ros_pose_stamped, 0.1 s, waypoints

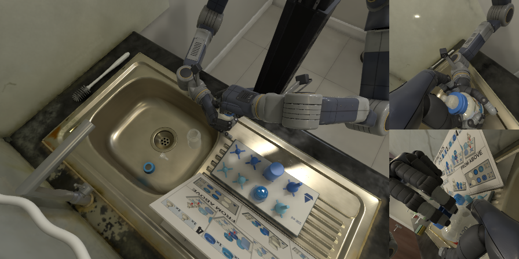R 442 86 232, -45 89 -9, 89 46 -1, 13, tips 19 11 124, 20 41 108, 5 37 102, -10 35 100, -28 95 107. L 458 52 286, 2 -21 -98, -3 98 -21, 35, tips 11 -22 124, 25 -71 125, 7 -72 125, -10 -43 56, -22 -42 51. Base. Camera 748 197 835, -28 -30 -91, -66 75 -4
right_pose: {position: {x: 0.4417, y: 0.0858, z: 0.2321}, orientation: {x: -0.387, y: -0.627, z: -0.350, w: 0.579}}
right_gripper: {position: 0.0131}
right_thumb: {thumb_x: 0.0188, thumb_y: 0.0108, thumb_z: 0.1240}
right_index: {index_x: 0.0203, index_y: 0.0405, index_z: 0.1077}
right_middle: {middle_x: 0.0054, middle_y: 0.0372, middle_z: 0.1021}
right_ring: {ring_x: -0.0099, ring_y: 0.0350, ring_z: 0.1000}
right_little: {little_x: -0.0279, little_y: 0.0949, little_z: 0.1071}
left_pose: {position: {x: 0.4576, y: 0.0521, z: 0.2857}, orientation: {x: -0.014, y: 0.994, z: -0.108, w: 0.008}}
left_gripper: {position: 0.0346}
left_thumb: {thumb_x: 0.0108, thumb_y: -0.0221, thumb_z: 0.1241}
left_index: {index_x: 0.0255, index_y: -0.0713, index_z: 0.1251}
left_middle: {middle_x: 0.0068, middle_y: -0.0720, middle_z: 0.1254}
left_ring: {ring_x: -0.0101, ring_y: -0.0431, ring_z: 0.0555}
left_little: {little_x: -0.0221, little_y: -0.0419, little_z: 0.0510}
base: {forward: 0.0000, left: 0.0000, turn_left: 0.000}

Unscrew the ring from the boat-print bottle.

right_pose: {position: {x: 0.4419, y: 0.0861, z: 0.2326}, orientation: {x: -0.389, y: -0.627, z: -0.353, w: 0.576}}
right_gripper: {position: 0.0005}
right_thumb: {thumb_x: 0.0175, thumb_y: 0.0169, thumb_z: 0.1243}
right_index: {index_x: 0.0202, index_y: 0.0319, index_z: 0.1019}
right_middle: {middle_x: 0.0061, middle_y: 0.0344, middle_z: 0.0968}
right_ring: {ring_x: -0.0094, ring_y: 0.0299, ring_z: 0.0933}
right_little: {little_x: -0.0278, little_y: 0.0950, little_z: 0.1073}
left_pose: {position: {x: 0.4580, y: 0.0522, z: 0.2856}, orientation: {x: -0.115, y: 0.988, z: -0.107, w: -0.001}}
left_gripper: {position: 0.0189}
left_thumb: {thumb_x: 0.0246, thumb_y: -0.0613, thumb_z: 0.1089}
left_index: {index_x: 0.0216, index_y: -0.0519, index_z: 0.1192}
left_middle: {middle_x: 0.0057, middle_y: -0.0518, middle_z: 0.1174}
left_ring: {ring_x: -0.0103, ring_y: -0.0434, ring_z: 0.0553}
left_little: {little_x: -0.0217, little_y: -0.0420, little_z: 0.0511}
base: {forward: -0.0001, left: -0.0001, turn_left: 0.000}
